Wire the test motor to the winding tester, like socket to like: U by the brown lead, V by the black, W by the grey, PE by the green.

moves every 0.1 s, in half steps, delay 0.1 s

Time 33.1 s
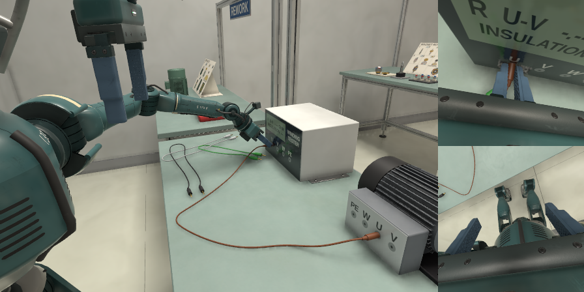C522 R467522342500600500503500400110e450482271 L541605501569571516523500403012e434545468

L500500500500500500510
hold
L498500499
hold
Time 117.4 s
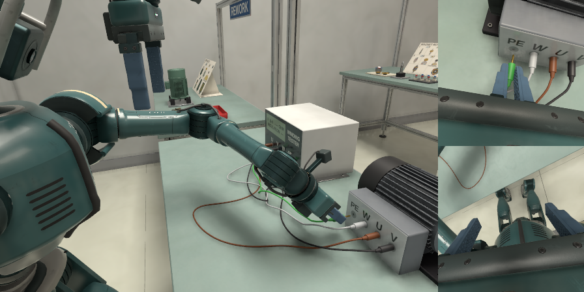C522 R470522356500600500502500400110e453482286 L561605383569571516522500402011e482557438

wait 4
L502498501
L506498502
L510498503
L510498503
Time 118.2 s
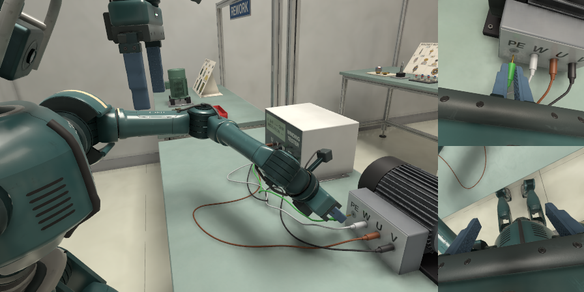C522 R470522356500600500502500400110e453482286 L562604383569571516522500402011e482556438

L510498503
L510500503
L512500501
L512500503
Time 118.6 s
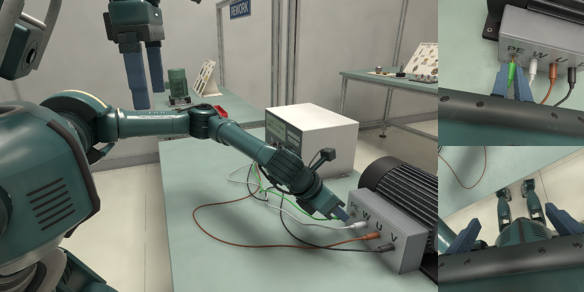C522 R470522356500600500502500400110e453482286 L564604384569571516522500402011e482556437

L512498503
L512498503
L515498504
L515498504
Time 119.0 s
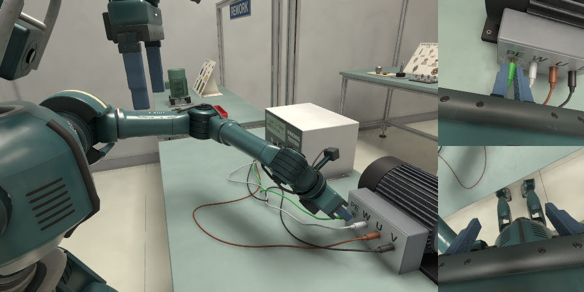C522 R470522356500600500502500400110e453482286 L566604384569571516522500402011e482556436

L513498504
L517498505
L519498506
L523498507
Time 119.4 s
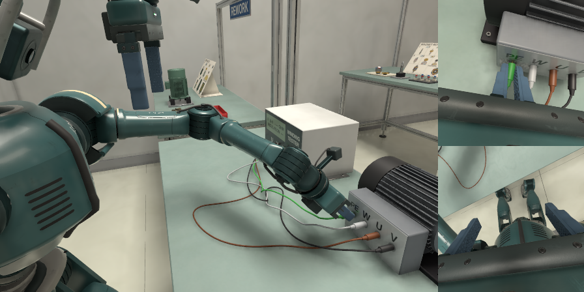C522 R470521356500600500502500400110e453482286 L567604385568572516522500403011e482557435

hold
L519498506
L510498503
L506498502
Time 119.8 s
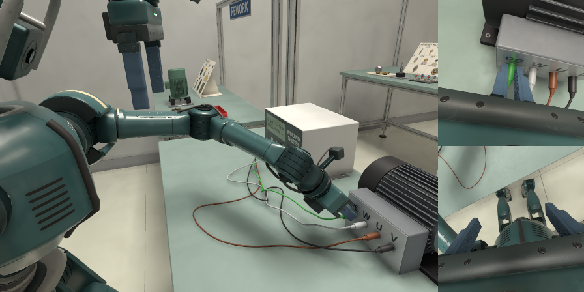C522 R470521356500600500502500400110e453482286 L568604385568572516522500403011e483556434

L502498501
L498498499
L496498499
hold
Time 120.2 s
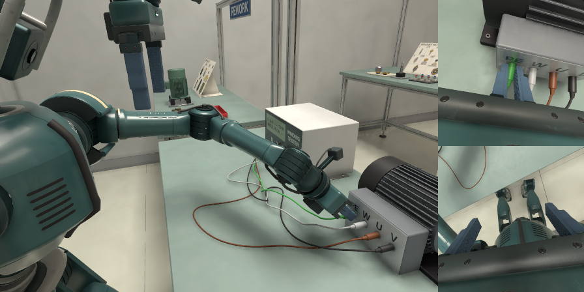C522 R471522356500600500502500400110e453482286 L568604385569571516522500402011e482557435

hold
L500498500
hold
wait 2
L498500499500500500511
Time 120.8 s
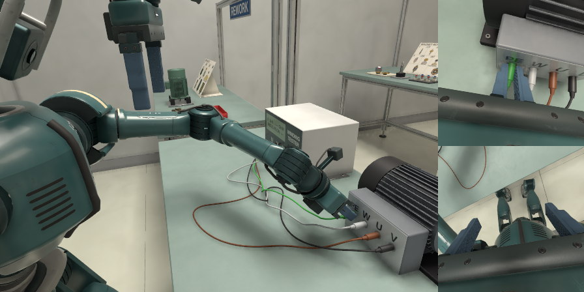C522 R470522356500600500502500400110e453482286 L568604385569571516522500402011e482557435

hold
hold
hold
L498498501500500500504
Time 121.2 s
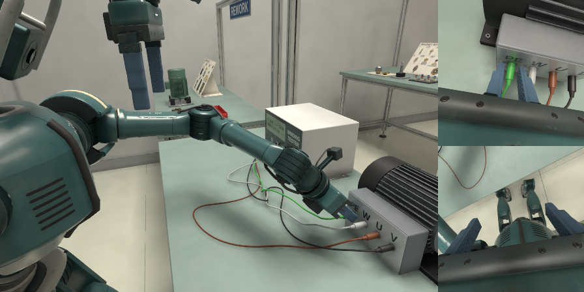C522 R470522356500600500502500400110e453482286 L568604385569571516522500402022e482557435

L492492500
L483480495
L469464491
L455450489500500500540
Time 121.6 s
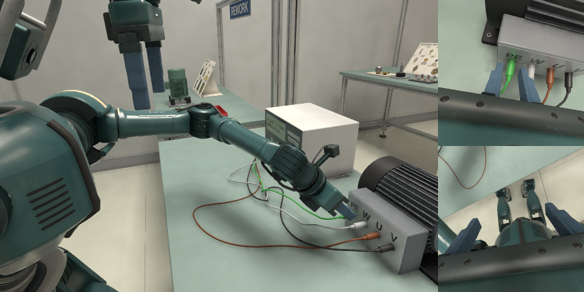C522 R470522356500600500502500400110e453482285 L565601384569571515522500402026e482556436

L443436488500498500540
L436426485500498500540
L430422484500500500536
L430424484
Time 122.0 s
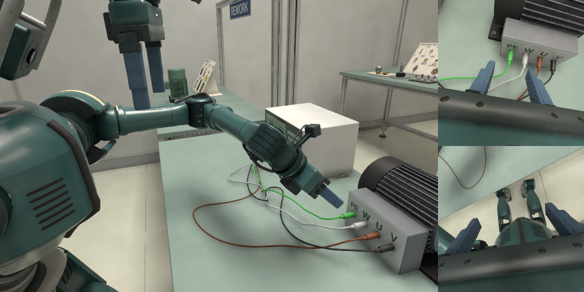C522 R470522356500600500502500400110e453482285 L550585381570570516522500403062e481548442

L436430485
L444438486
L462456489
L475472493
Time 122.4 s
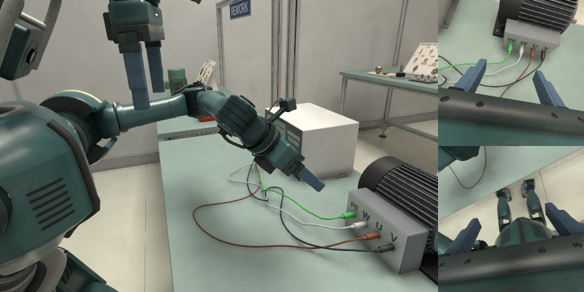C522 R470522356500600500502500400110e453482285 L538572378570570516522500402080e480542443

L488488497
hold
hold
hold
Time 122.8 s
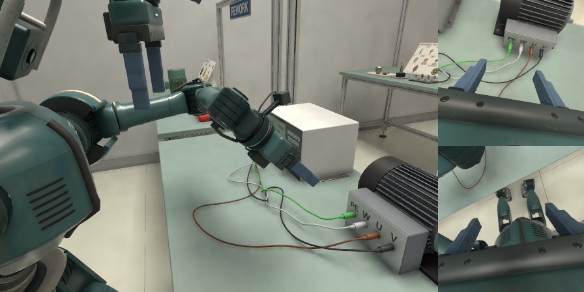C522 R470522356500600500502500400110e453482285 L537570378569570516522500403080e480541442

hold
hold
hold
hold
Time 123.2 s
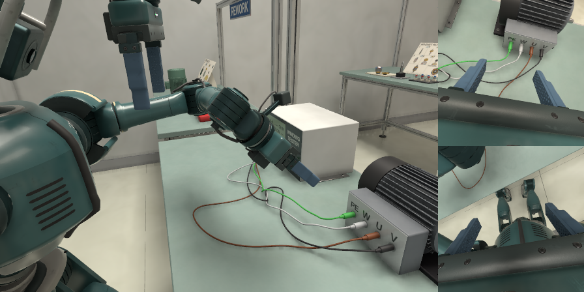C522 R470522356500600500502500400110e453482286 L537570378569570516522500403080e480541442

hold
hold
hold
hold
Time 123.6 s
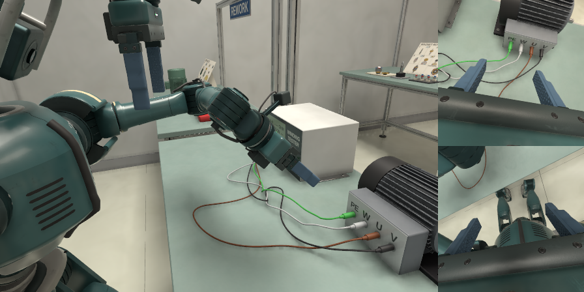C522 R470522356500600500502500400110e453482286 L537570378569570516522500403080e480541442

done
